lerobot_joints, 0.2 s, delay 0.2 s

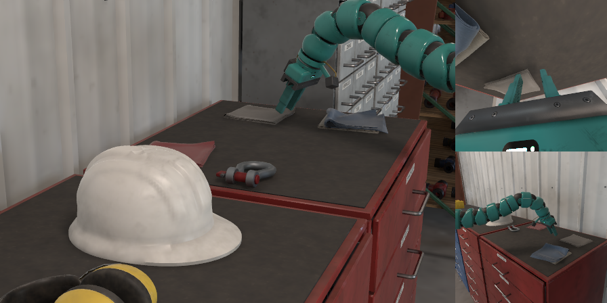R joints 100 29 -14 7 6 -29 -14, 292 -946 58, 26 -39 -88, 85 53 1, 37. Torso joints 875. Camera 1074 579 458, -36 -89 -29, -93 38 1
{"j1.pos": 100.4, "j2.pos": 28.9, "j3.pos": -13.7, "j4.pos": 6.6, "j5.pos": 6.2, "j6.pos": -28.8, "j7.pos": -14.3, "grip.pos": 34, "t1.pos": 874.6}

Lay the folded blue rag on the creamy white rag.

{"j1.pos": 103.9, "j2.pos": 28.3, "j3.pos": -11.4, "j4.pos": 7.9, "j5.pos": 4.3, "j6.pos": -30.1, "j7.pos": -12.4, "grip.pos": 31, "t1.pos": 870.1}
